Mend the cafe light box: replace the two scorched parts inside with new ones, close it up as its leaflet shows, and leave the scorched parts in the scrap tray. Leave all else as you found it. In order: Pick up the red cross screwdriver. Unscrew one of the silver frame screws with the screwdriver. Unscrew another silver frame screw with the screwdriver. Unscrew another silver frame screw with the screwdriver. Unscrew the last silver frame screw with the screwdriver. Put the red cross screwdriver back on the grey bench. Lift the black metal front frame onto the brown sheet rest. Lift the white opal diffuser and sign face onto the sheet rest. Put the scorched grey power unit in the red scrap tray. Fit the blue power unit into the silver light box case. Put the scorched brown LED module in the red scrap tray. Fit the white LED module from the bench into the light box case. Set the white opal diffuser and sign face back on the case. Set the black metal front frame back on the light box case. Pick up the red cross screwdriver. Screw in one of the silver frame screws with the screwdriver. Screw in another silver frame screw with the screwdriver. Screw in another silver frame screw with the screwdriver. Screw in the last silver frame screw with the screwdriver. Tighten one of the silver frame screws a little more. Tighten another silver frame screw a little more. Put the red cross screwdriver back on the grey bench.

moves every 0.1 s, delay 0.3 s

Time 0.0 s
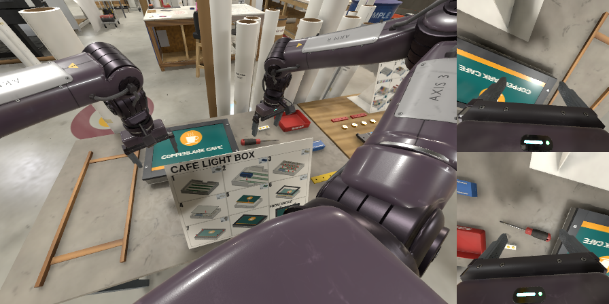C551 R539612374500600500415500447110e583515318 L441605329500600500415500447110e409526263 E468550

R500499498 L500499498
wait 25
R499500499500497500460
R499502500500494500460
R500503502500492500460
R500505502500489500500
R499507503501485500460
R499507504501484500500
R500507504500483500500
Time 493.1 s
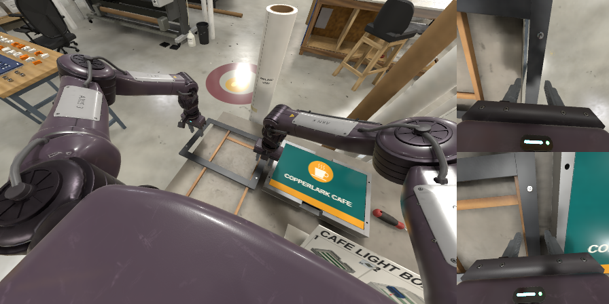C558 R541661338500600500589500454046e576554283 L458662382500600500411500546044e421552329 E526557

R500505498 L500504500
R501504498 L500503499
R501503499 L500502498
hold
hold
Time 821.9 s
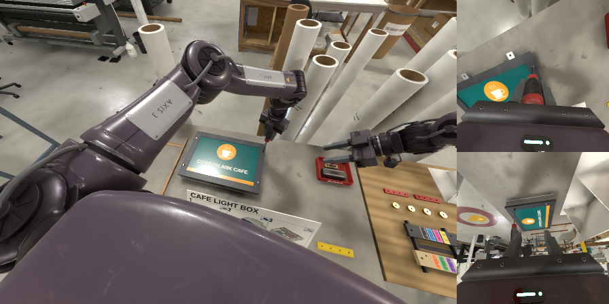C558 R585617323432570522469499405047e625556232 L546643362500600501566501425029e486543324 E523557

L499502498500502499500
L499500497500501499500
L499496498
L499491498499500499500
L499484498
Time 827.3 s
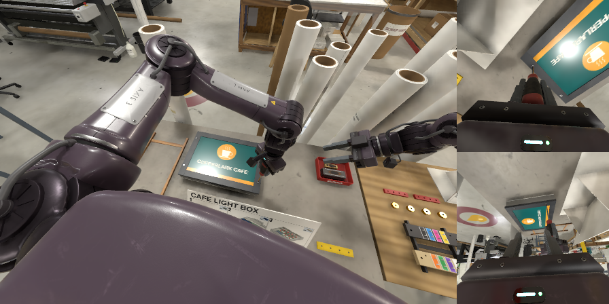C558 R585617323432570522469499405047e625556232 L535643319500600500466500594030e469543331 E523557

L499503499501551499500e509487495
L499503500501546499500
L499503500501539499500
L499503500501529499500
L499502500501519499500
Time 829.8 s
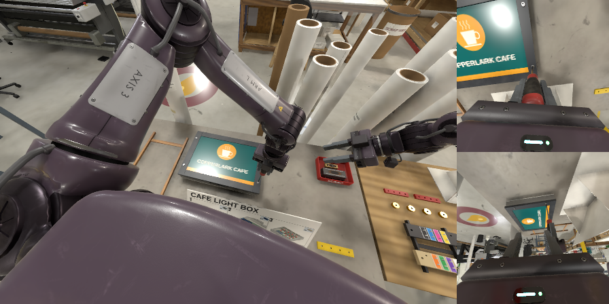C558 R585617323432570522469499405047e625556232 L535642318498600500581501441029e478523323 E523557

L500502499500504498500
L500502499500516498500e497508504
L500502499500530499500
L499502499500536499500e499503502
L499502499500534498500e498504503
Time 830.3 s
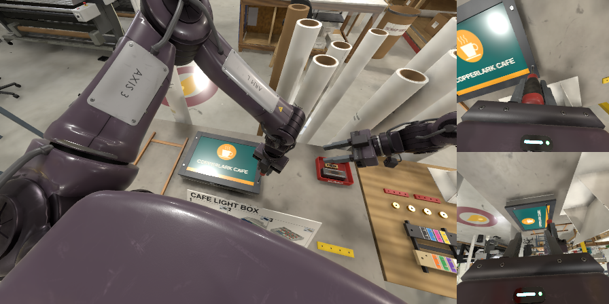C558 R585617323432570522469499405047e626556232 L535642318499600500576501435029e478524323 E523557

L499502499500522498500
hold
L500502499
L500502499500503499500
hold
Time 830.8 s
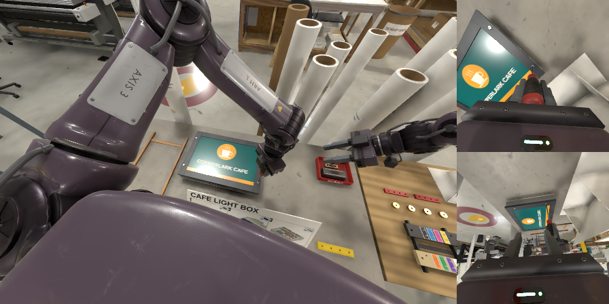C558 R585617323432570522469499405047e626556232 L535642318499600500538501407029e478524323 E523557

L500502499500505499500
L500502499500520499500e500502501
L499502499499533498500e499504502
L499502499499525498500
hold
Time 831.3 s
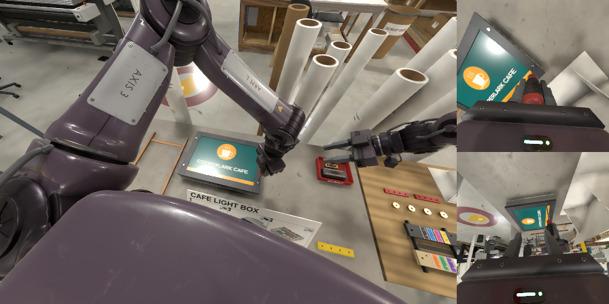C558 R585617323432570522469499405047e625556232 L535642318498600500527501404029e478524323 E523557

L500502498500504499500
hold
L500502498500506499500
L500502498500520499500e500503501
L499502499499533499500e499504502
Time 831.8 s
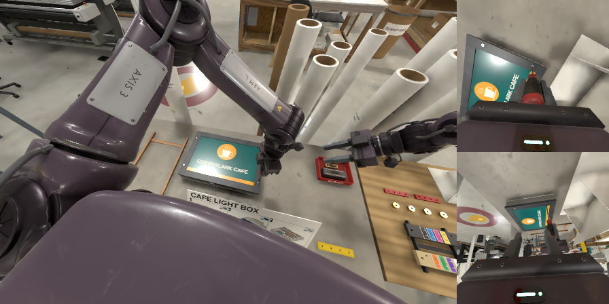C558 R585617323432570522469499405047e626556232 L535642318499600500507500400029e478524323 E523557

L499502499499526498500
hold
hold
hold
L499501498500502500500
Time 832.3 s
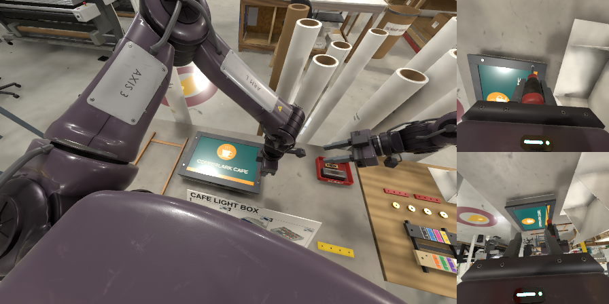C558 R585617323432570522469499405047e625556232 L535642318499600500477500403030e477524323 E523557

L500499498500500500500
L499495498
L499489499
L499480499
L500473498
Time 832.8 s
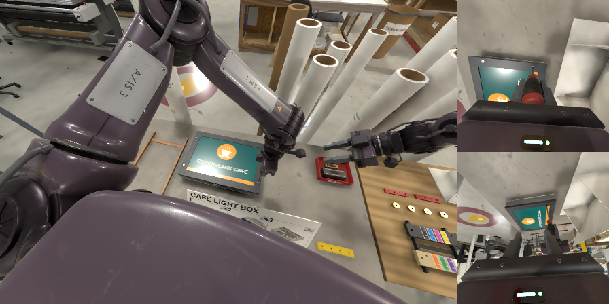C558 R585617323432570522469499405047e625556232 L535642318499600501478500403030e477523323 E523557

L500478497
hold
hold
hold
hold
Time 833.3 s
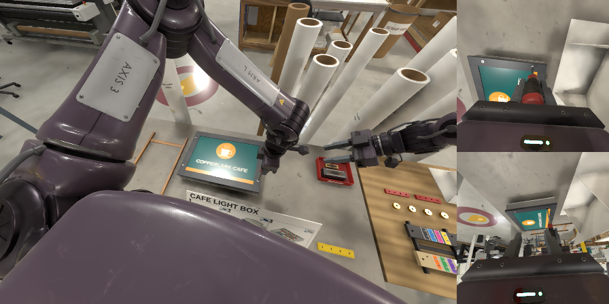C558 R584616322432571522469499405047e626556230 L535636317498600501478500402030e476520321 E523557

hold
L500496498
L500499498
L500501498
L500502498
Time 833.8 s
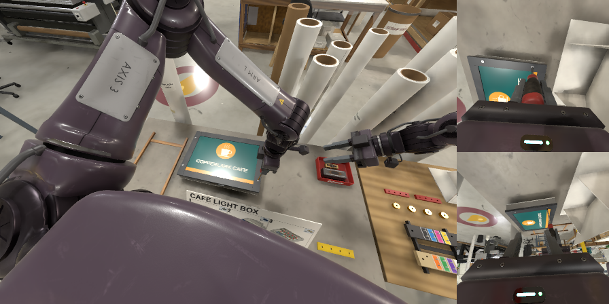C558 R584617322432570522469499405047e625556230 L535637317498600500478500403030e476520321 E523557

L500501498
L499499499
L499498499
L499498498
L499497498
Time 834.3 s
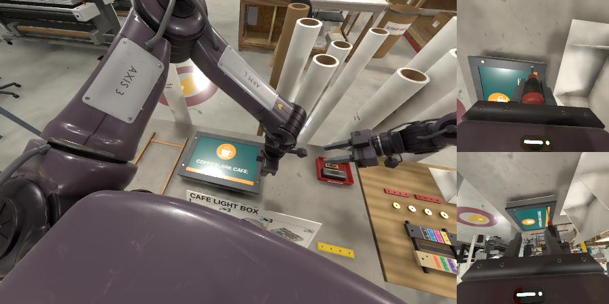C558 R584617322432570522469499405047e625556230 L535641317499600500478500403030e477523322 E523557

L497500499
L496504500
hold
hold
L498500499
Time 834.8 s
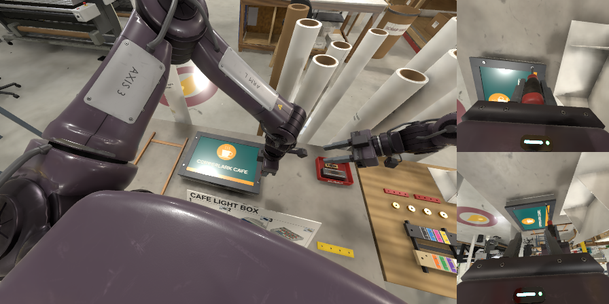C558 R585617323432570522469499405047e625556232 L535641318500600500477500403030e477523323 E523557

hold
hold
hold
hold
L499499500500499499500
